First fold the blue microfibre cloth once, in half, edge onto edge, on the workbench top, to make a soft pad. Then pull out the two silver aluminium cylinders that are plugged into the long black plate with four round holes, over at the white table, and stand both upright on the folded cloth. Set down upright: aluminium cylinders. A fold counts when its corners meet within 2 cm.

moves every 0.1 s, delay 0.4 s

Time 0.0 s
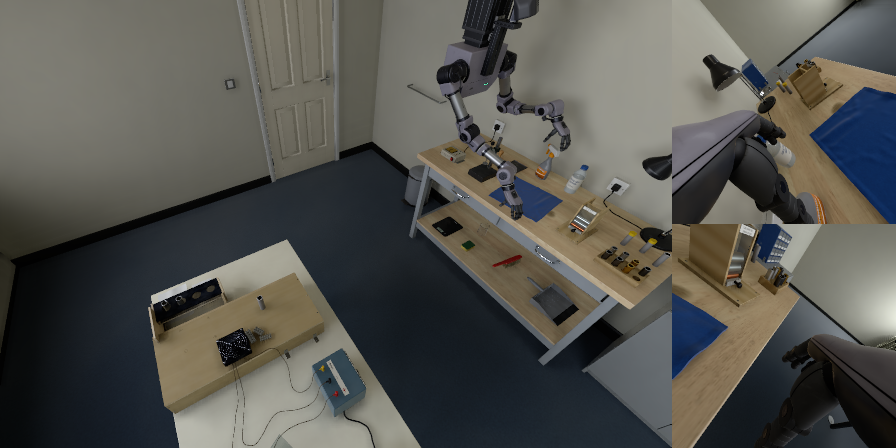C545 R745798577500600500551500414096t515488623i526605624m505606625r484606622l460602603e691724662 L831751674500600500449500586096t515512623i526395624m505394625r484394622l460398603e784727764

hold
L499500500
L498500500 B501501501
L496500500 B503502502
L494500499500501500500 B505503503
L492500499 B506504503
L491500499500501500500 B507505504
L490500500 B508506505
L488500499500501500500 B509507506
L486500499500502500500 B510507506
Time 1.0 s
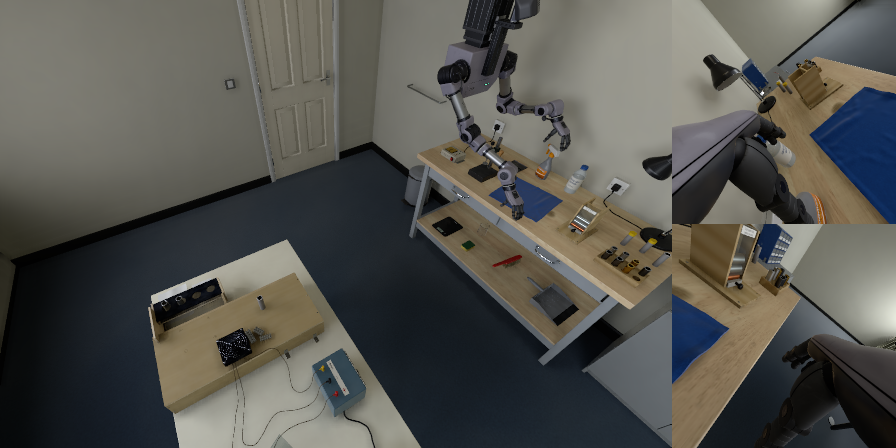C545 R748798576500600500551500414096t515488623i526605624m505606625r484606622l460602603e693724661 L831751673500600500449500586096t515512623i526395624m505394625r484394622l460398603e783729763

L484500499 B511508507
L484500499500501500500 B512509508
L483500499500502500500 B513509508
L483500499 B514510508
L482500498500502500500 B514510508
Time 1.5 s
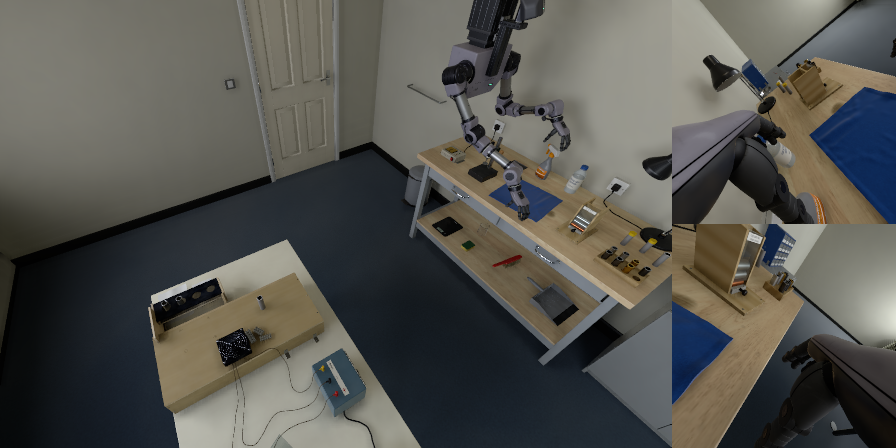C545 R756798575500600500553500415096t515488623i526605624m505606625r484606622l460602603e700724658 L831751674500600500449500586096t515512623i526395624m505394625r484394622l460398603e781732760

L482500499 B514510509
L482500499501502500500 B513510509
L481500498 B513510508
L482500499500502501500 B513510508
L483500499 B513509508
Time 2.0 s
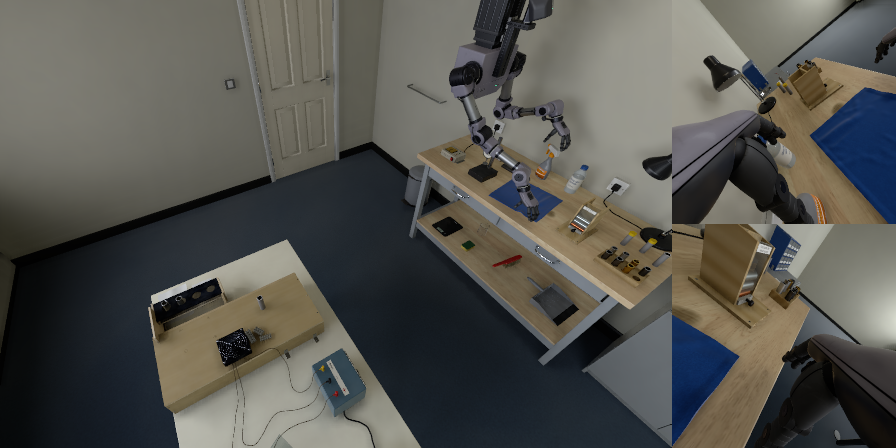C545 R768798574500600500555500417096t515488623i526605624m505606625r484606622l460602603e710724655 L831751674501600500449501586096t515512623i526395624m505394625r484394622l460398603e777736755

L484500499500502500500 B513509508
L483500499 B512508507
L485500499500501500500 B511508507
L486501499500501500500 B510507507
L489500499500502500500 B509507506
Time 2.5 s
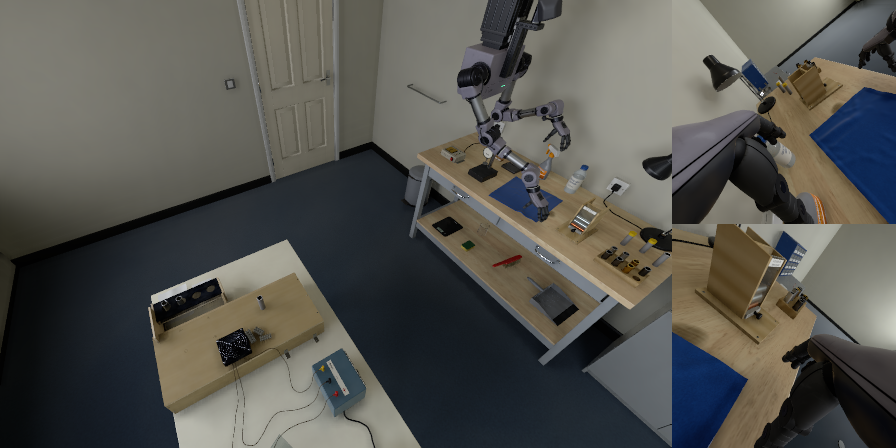C545 R780798573500600500558500419096t515488623i526605624m505606625r484606622l460602603e720724653 L831751674500600500449500586096t515512623i526395624m505394625r484394622l460398603e771738749

L490500499 B508506505
L491500500 B507505504
L492500500 B506504503
L494500500 B504503502
L497501500501501500500 B503502502
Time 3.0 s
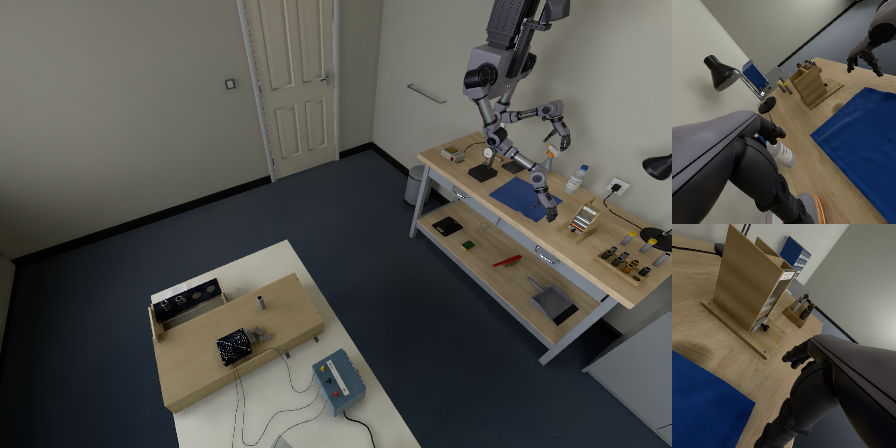C545 R791798573500600500560500420096t515488623i526605624m505606625r484606622l460602603e728724651 L832751674500600499449501586096t515512623i526395624m505394625r484394622l460398603e766738743

L499500500
hold
L499500500
hold
hold
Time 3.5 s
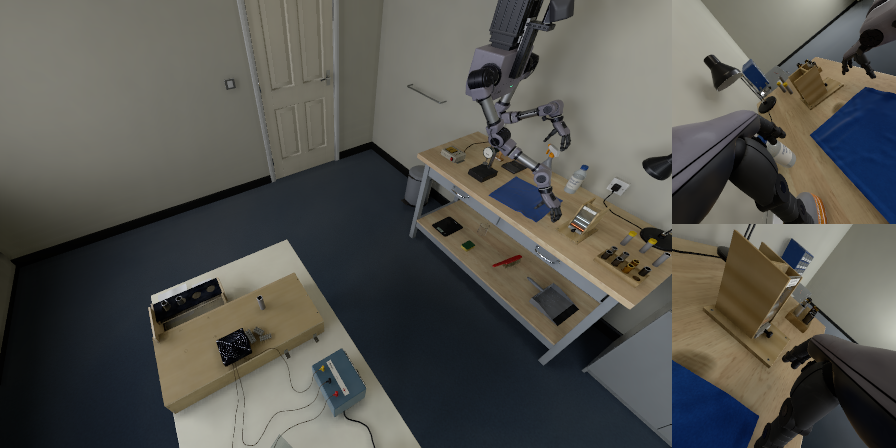C545 R794798572500600500561500421096t515488623i526605624m505606625r484606622l460602603e731724650 L832751674500600500449500586096t515512623i526395624m505394625r484394622l460398603e765738740

hold
hold
Lr501516501l501505502
Lr504544492l506528506
Lr505561465l512556490
Lr503546448l511556461
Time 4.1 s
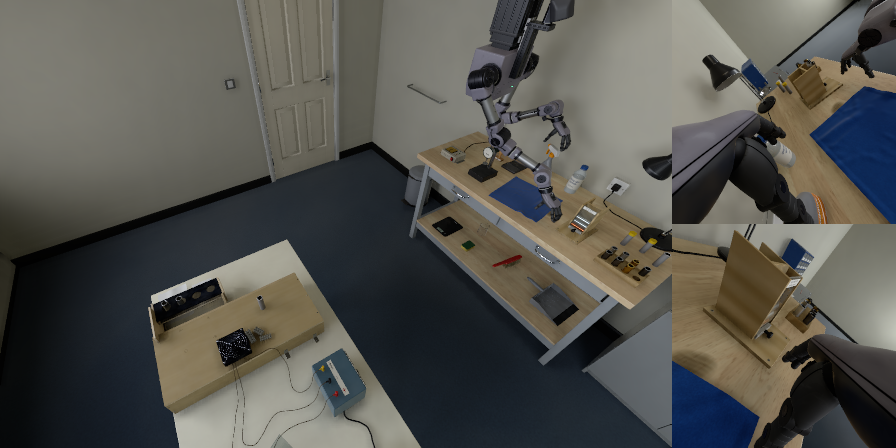C545 R794798572500600500561500421096t515488623i526605624m505606625r484606622l460602603e730724650 L832751674500600500449500586096t515512623i526395624m505394625r484394622l460398603e764738740

Lr501520459l506531454
Ll501506471
Lr500501494l500499489
Lr500499496l500500496
Ll500500497
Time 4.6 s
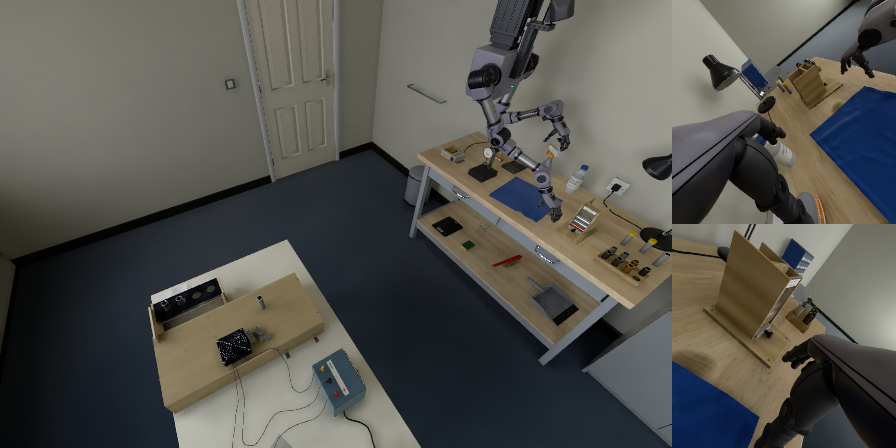C545 R794798572500600500561500421096t515488623i526605624m505606625r484606622l460602603e730724650 L832751674500600500449500586096t515512623i526395624m505394625r489460574l473463571e764738740

Rr501484501l501495502 Lr500499498
Rr504456492l506472506
Rr505439464l512444490
Rr503454448l511444461
Rr501480459l506469454
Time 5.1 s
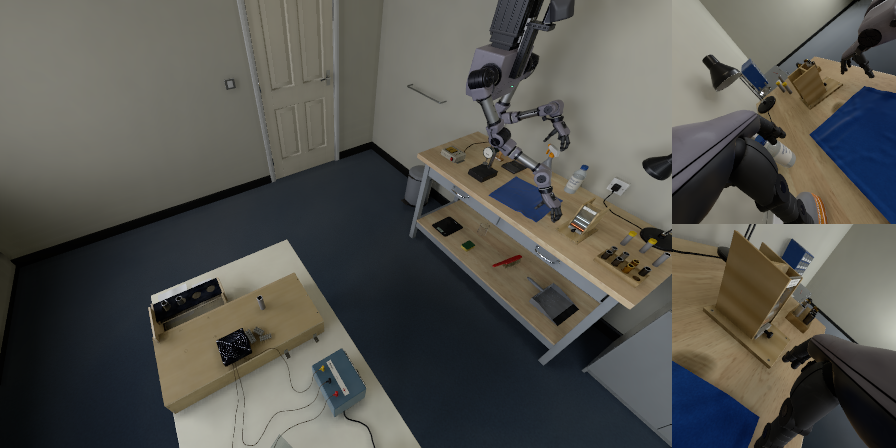C545 R794798572500600500561500421096t515488623i526605624m505606625r485595623l461598605e730724650 L832751674500600500449500586096t515512623i526395624m505394625r489460566l473462560e764738740

Rl501494471
Rr500499494l500501489
Rt500501500i500499500m500499500r500501496l500500496 Lt500499500i500501500m500501500
R500501500t500504501i500496501m500496500l500500497 L501504496t500496501i500504501m500504500
R499502501501499499500t500505501i499495501m500494500 L503510489500500501500t500495501i499505501m500506500
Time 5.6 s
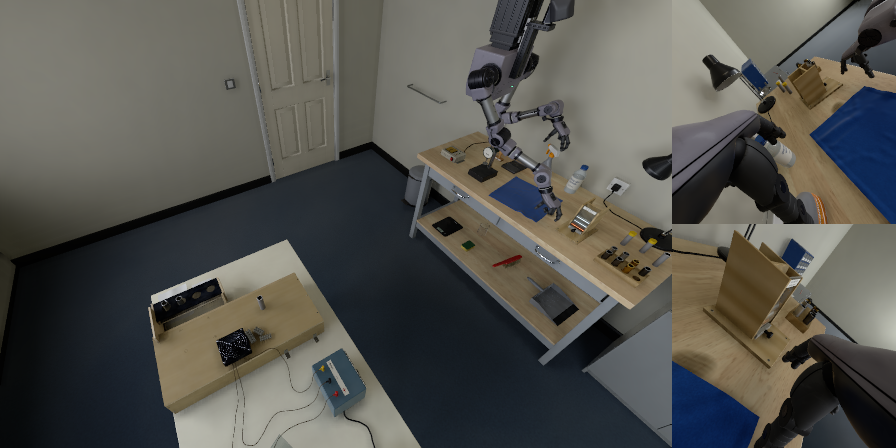C545 R794798572500600500561500421096t515488623i526605624m505606625r489539570l473538564e730724650 L832751674500600500449500586096t515512623i526395624m505394625r489460566l473462560e764738740

R498503502502499498500t500507501i499493501m500495500 L506520479500500502500t500493501i499507501m500505500
R497505503504499497500t500508501i499494500m500495500 L509528471499499502500t500492501i499506500m500505500
R497507504504498497500t500506500i499493500m500493500 L511533466499499502500t500494500i499507500m500507500
R497507504504498496500t500505500i500496500m500491500 L512536463499499503500t500495500i500504500m500509500
R497507503504498496500t500506500i500495500m500489500 L512536462499499503500t500494500i500505500m500511500
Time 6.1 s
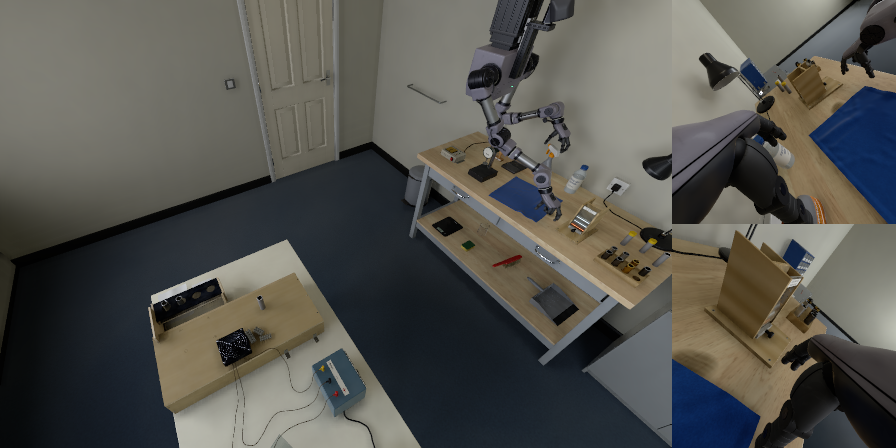C545 R794799573501600501561500421092t515493624i525599626m505601625r489540566l473538560e730724650 L833755669499600500449499586091t515507624i525401626m505399625r489460566l473462560e765738737

R497507503504498496500t500508500i499493500m500489500 L512537462499499502500t500492500i499507500m500511500
R496507504505498496500t500510500i499490500m500489500 L512538460499499502500t500490500i499510500m500511500
R497507504505498496500t500511500i499490500m500495500 L511537462499499502500t500489500i499511500m500505500
R497507504504498497500t500511500i499489500m500495500 L511537462499499502500t500489500i499511500m500505500
R497507503503499497500t500509500i500496500m500495500 L511536465499499502500t500491500i500504500m500505500
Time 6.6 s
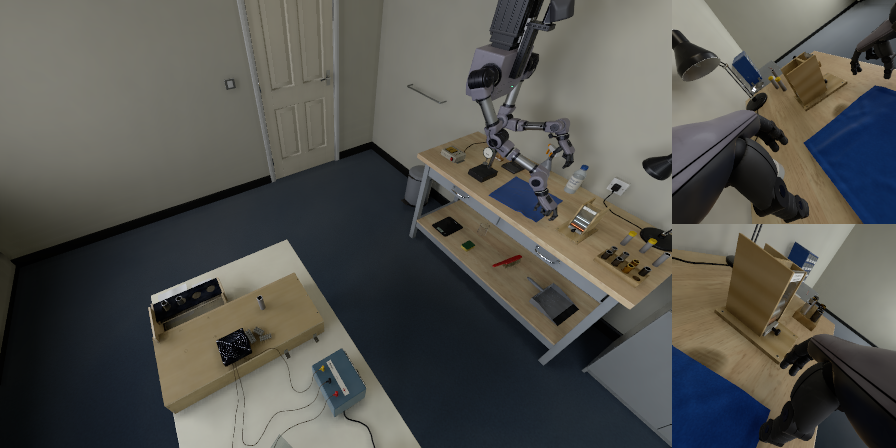C545 R792803575508599510565502424066t515506625i524588626m505585625r489540566l473538560e727726649 L839776648493600499448497585066t515494625i524412626m505415625r489460566l473462560e772737725

R497507504503499498500t500503500i500496500m500495500 L510537469t500497500i500504500m500505500
R498507503t500503500i500495500m500495500 L508537475499499500500t500497500i500505500m500505500
R499507503501500499500t500503500m500495500 L506536478t500497500m500505500
R499507502t500502500i500498500m500499500 L507533481t500498500i500502500m500501500
R498505502t500511498i500494499m500494499r500500498l500500498 L505526486t500489498i500506499m500506499r500500498l500500498
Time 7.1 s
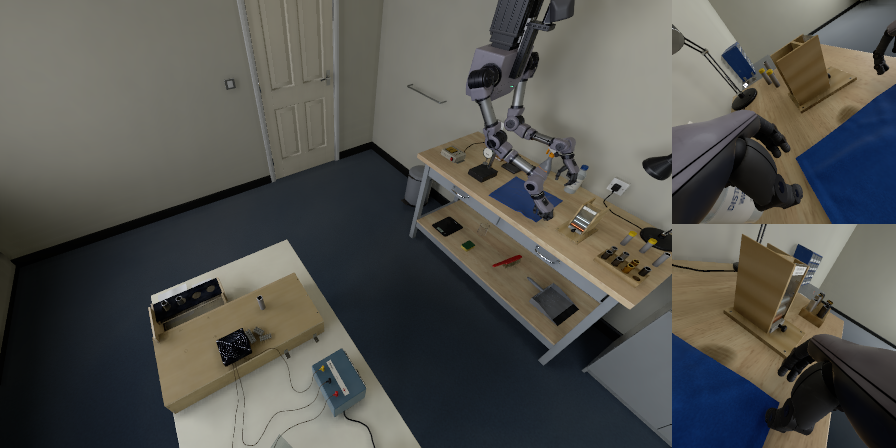C545 R791807577513598516567503425044t515518625i523577626m505577625r489540566l473538560e725726647 L844794631488599499447495585044t515482625i523423626m505423625r489460566l473462560e783734710

R499503501t500502500i500499500m500499500r500500499l500499500 L503518491t500498500i500501500m500501500r500501500l500501500
L502510495r500500501l500500501
Ri500502500r500500501l500500501 Lr500500501l500500501
Li500499500
hold
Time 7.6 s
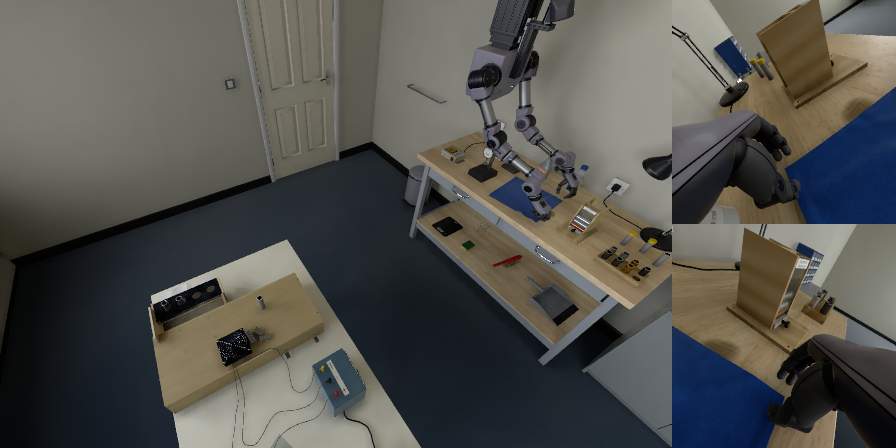C545 R790809578514598516567503425030t515526624i523570625m505570625r489540565l473538559e725726647 L847809623488599498447495585029t515474624i522430625m505430625r489460565l473462559e791728700

hold
R500502500 L500502500
R501504500 L500504500
R501508500 L501508499
R502510499500499500500 L501511499
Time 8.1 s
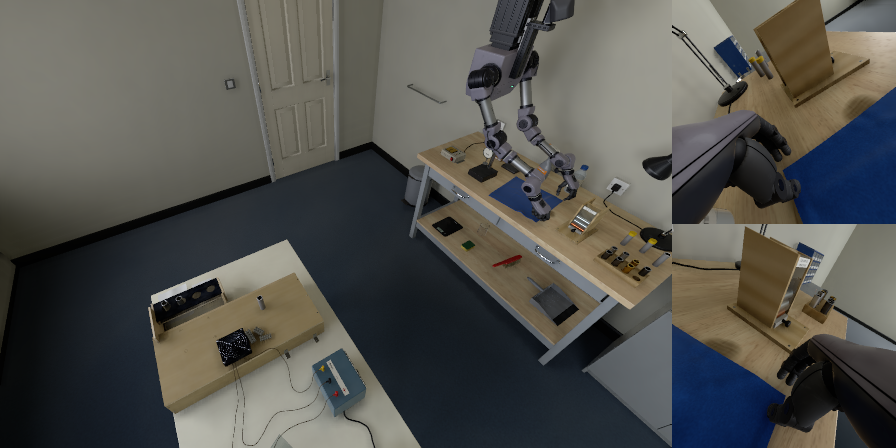C545 R790810579514598516567503425035t515522625i523572625m505572625r489540566l473537560e725726647 L847810622489599498447496584034t515477625i523428626m505428625r489460566l473462560e792727699

R502512499 L501512499
R501512500 L501512499
R501510500 L501510499
R500508501 L501507500500499500500
L499507503
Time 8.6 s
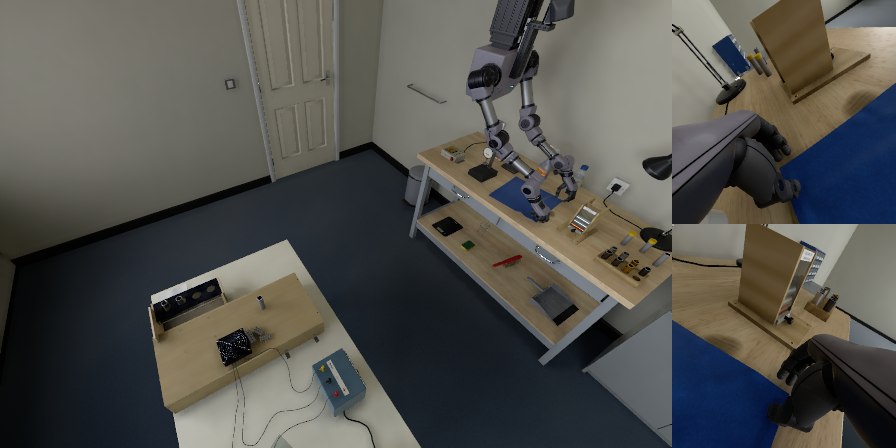C545 R791815578513598517567504426035t515522625i523572625m505572625r489540566l473537560e727724642 L848815622489599498447496585034t515478625i523428626m505428625r489460566l473462560e795725696

R497507504t499501500m500505503 Lt499498500m500496502
Rm500507503 L498507504i500498500m500495502
Rt499502499m500508503 Lt499497499m500494502
Rt499503499m500509503 Lt499496499m500493503
Ri500499500m500506503 Lt499497499i500499500m500496502
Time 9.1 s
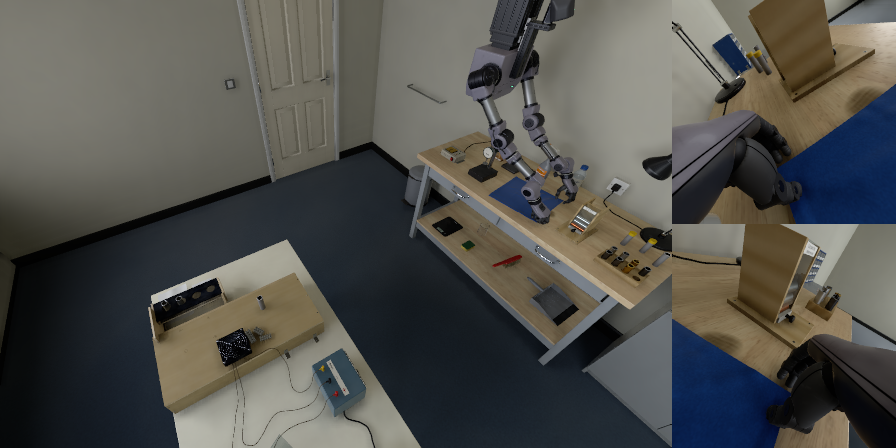C545 R792816578514598516567503426035t515520625i523572625m505567623r489540566l473537560e729721639 L848816621489599498446496584035t516481625i523430625m505432624r489460566l473462560e797723694

R496505505t500502500i500499500m500504503 L497505505m500497502
R496503505t500506500i500498500m500502502r500500499l500500499 L496503506t500493499i500502500m500499501r500500499l500500499
R495503506t500510499i500496500m500499501r500500497l500500497 L496503506t500489498i500504499m500502500r500500497l500500497
R495503506t500512498i500495499m500497500 L496503506t501488498i500505499m500504499
R496504506t501511498i500494499m500494500r500500497l500500497 L496503505t501490498i500505499m500505499r500500497l500500497
R496503505t501510498i500494499m500494499r500500497l500500498 L497502504t501492499i500505500m500505500r500500497l500500498
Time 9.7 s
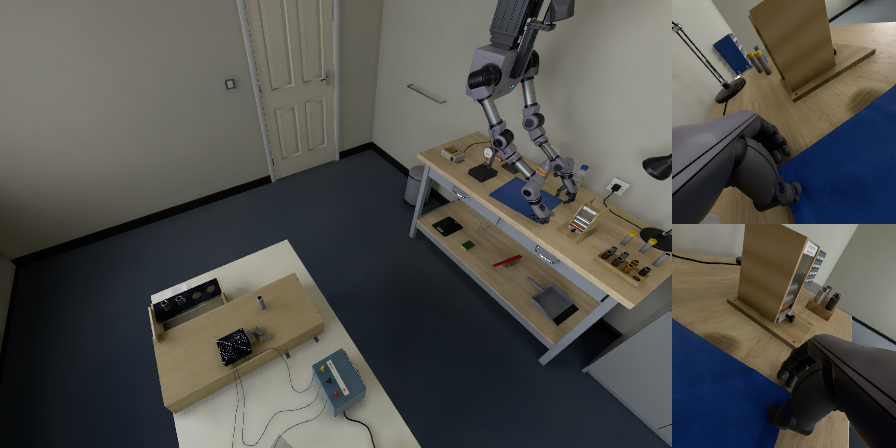C545 R792815578514598516567503426033t515521624i523571625m505568624r489540566l473538559e728722640 L848815621489599497446496584034t515479624i523429625m505431624r489460566l473462559e796724695

R497503505t500507498i500495499m500495499l500500498 L497502503t500494499m500504500l500500498
R497503505t500506498i500496499m500496499r500500497l500500498 L497502504t500495499i500504500m500504500r500500497l500500498
R497502504t500504499i500497499m500497500l500501498 Lt500495499i500504499m500504500l500499498
Ri500497500r500501497l500501498 L497502503i500504499r500499497l500499498
R497501503t500502500m500498500l500501498 L497501503t500496500i500504500m500503500l500499498
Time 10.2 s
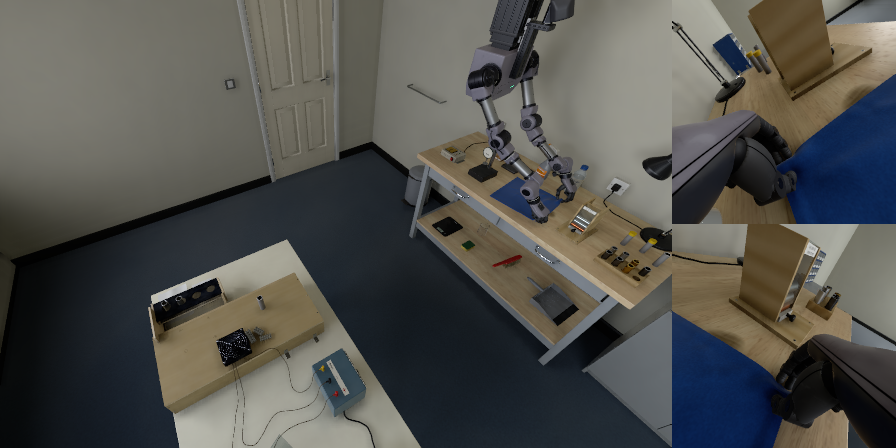C545 R791816579514598516567503426012t516536622i522563624m505562623r489540561l473538555e727724643 L847816622489599498446496584014t516465622i522436624m505437623r489460561l473462555e795725696

R497502504t500503500i500497500m500497500r500501498 L497502504t500496499m500503499r500499498l500499498
Rr500501498l500501499 Lt500495499i500504499m500504499r500499498
Rt500504499i500497499m500496500l500501499 Lt500495499i500504499m500505500l500499499
Ri500496499r500501499l500501499 Li500504499m500504500r500499499
Rt500504499 Lt501495499i500505499r500499500
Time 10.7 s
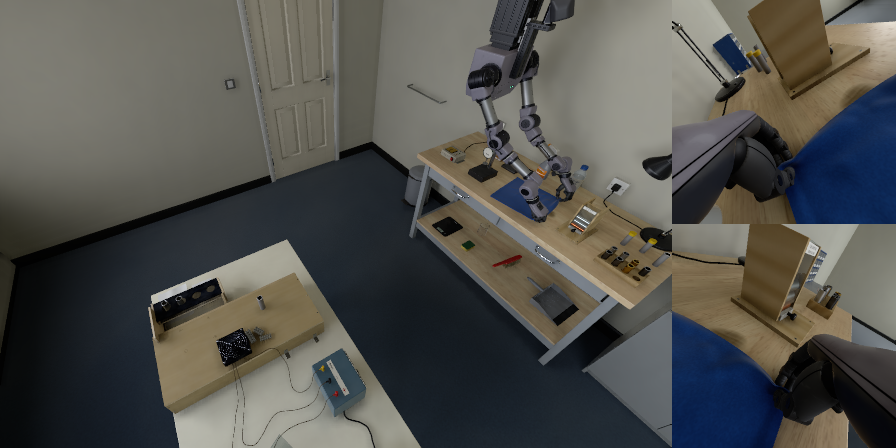C545 R790816580514598516567503426004t516540621i522559624m505559623r488541558l473539552e726725644 L847816623489599498446496584007t516462622i522440624m505440623r488459558l473461552e793726698

R497500504501500500500t500505499m500496499r500501500 L497500504500500501500m500504499
R496497506502500499500i500496499 L496496506t501494499i500505499
R494491508503500497500t500504499m500496499 L494490508499500501500t501493498i500506498m500505498
R492484508503500495500t500500501i500498500m500498500 L493484509499500502500
R489481511504500494500t500499500 L491481512498500502500
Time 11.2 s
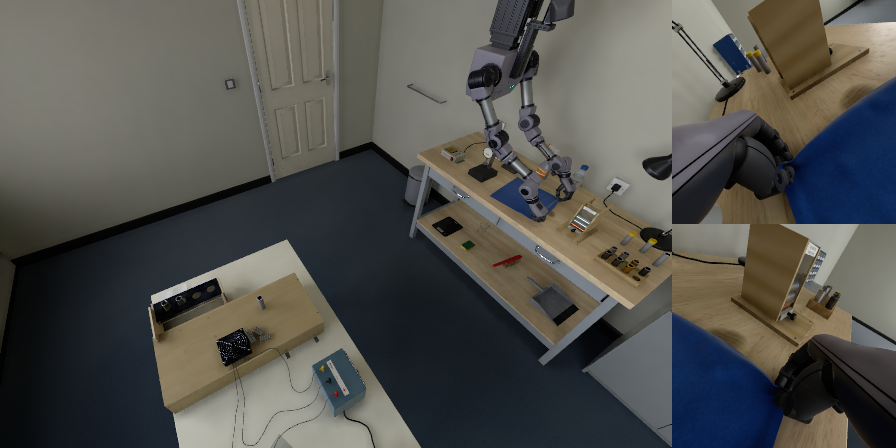C545 R790815581514598517567503426003t516540622i521558624m505558624r488543556l472540551e725726645 L846816624489599497446496584003t516460622i521441625m505443624r488457556l472460551e793727698

R488480514505500493500t500502500i500497500 L489479514498500502500
R486477516504500493500t500504499i500496499m500496499 L487477518498500502500
R484476519504501492500t500506499i500496499 L485475520497500501500
R482477523504500492500t500508497i500495498m500495498 L483477524496500501500
R480479525503500492500t501510497i499494498m500494498 L481479526496500501500
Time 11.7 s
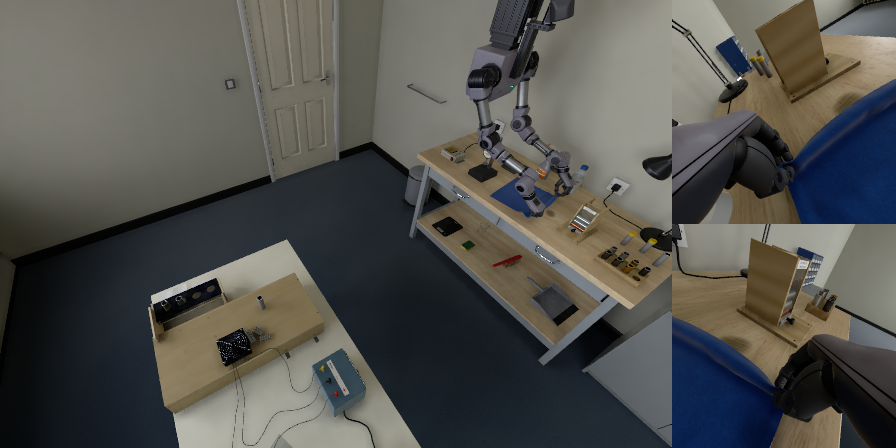C545 R785806587523594523567502426003t516539623i521557625m505557624r488543556l472540551e716732655 L841806630486599495446497584002t516460622i521442625m505443624r488457556l472460551e785733709

R479482525502500492500 L481482527496500500500
R479486526502500492500 L480486527496500500500
R482491522502500494500i499493498m500494497 L483491522
R489494514502500495500 L489494514498500501500
R495496507t500508497 L495496507t501494499i500505499m500504499
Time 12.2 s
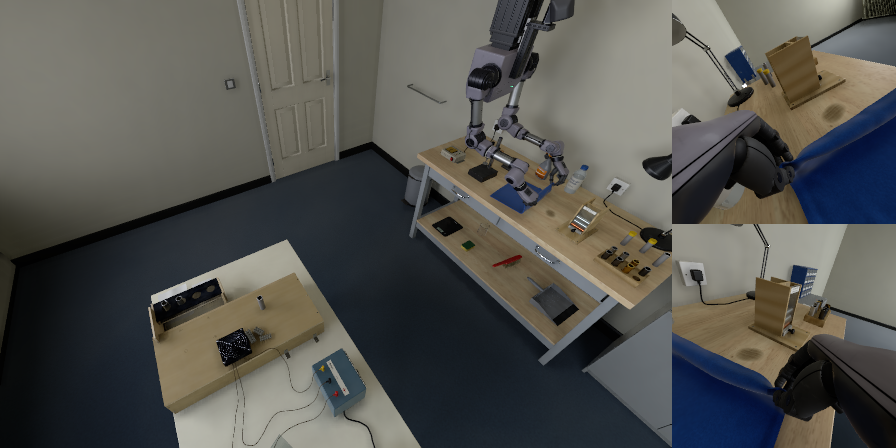C545 R776796598535590527567496426002t516540623i521557625m505556625r488543556l472540551e702737670 L833795641486598488446502584002t516460622i521442625m505443624r488457556l472460551e771737724

R498499502t500504499i500496499m500496499 Lt500499500i500503499m500502500
Rt500503499m500497499 L500500500t500500501m500501500
Rr500499501l500500501 Lt500499500m500502500r500500501l500500501
hold
Rr500499502 Li500503500
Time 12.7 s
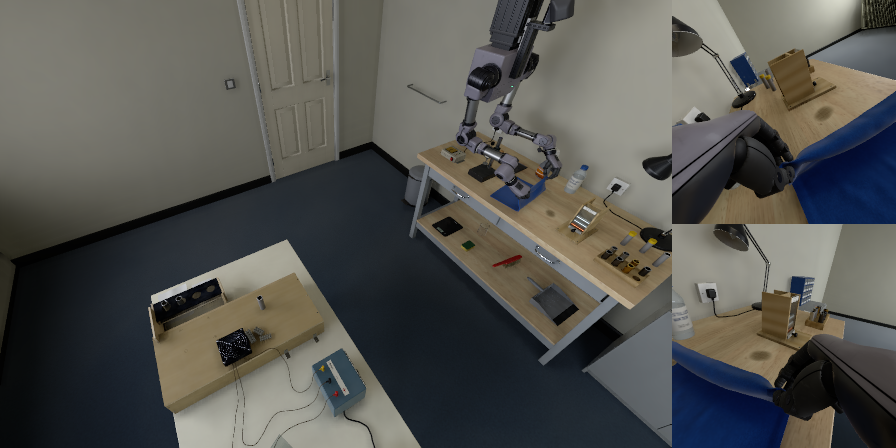C545 R771792605541587529566493426002t516539623i521557625m505555625r488543556l472540551e695738677 L828792648485598485446505584003t516461623i521442625m505443624r488457556l472460551e765737731

Rl500500501 Lt500497499m500502499r500501501
Ll500500501
Lt500496499i500503499m500503499
R497501503499500499500 L498501503499500499500
R493503508498500499500 L495503508498500498500
R486508517496500497500 L488508517497501497500i500503499
R481511524495500496500 L484511524495501496500
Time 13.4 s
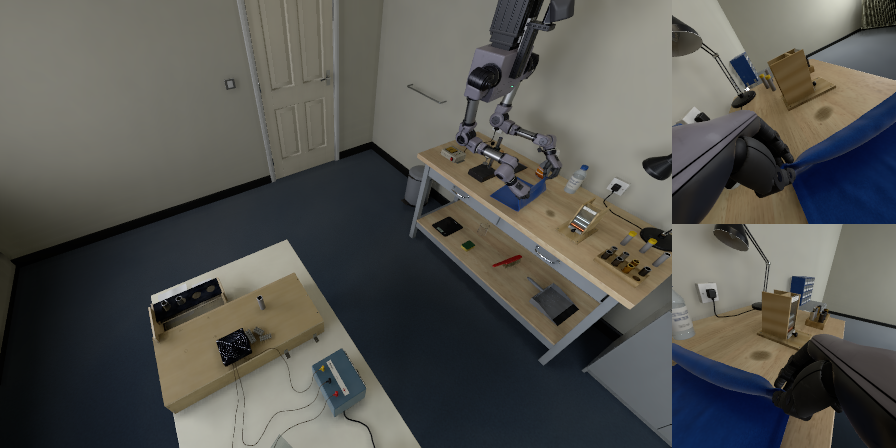C545 R771792605541587529566493426002t516539623i521557625m505555625r488542558l472540552e695738677 L828792648485598485446505584003t515462624i521443625m505445625r488458558l472460553e765737731

R476514528494500495500 L481514530494500495500
R477517528494500495500 L481517530493500495500
R479520525494500495500 L481519527494500496500
R480522525495500496500 L482522526495500496500
R482522522496500497500 L483522523496500497500
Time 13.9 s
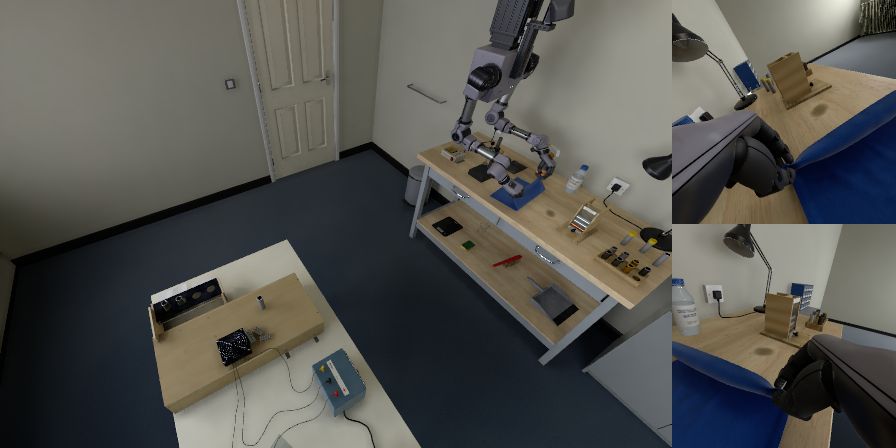C545 R762797615547586521566483427002t516539623i521557625m505555625r488542558l472540552e686737687 L821797659492597477447515583003t515462624i521443625m505445625r488458558l472460553e757736742

R484520519496500497500 L486521519496500497500
R487518515 L489518515497500498500
R489515513498500498500 L490516514498500499500
R493512509 L494511510498500499500
R495508506 L496508506
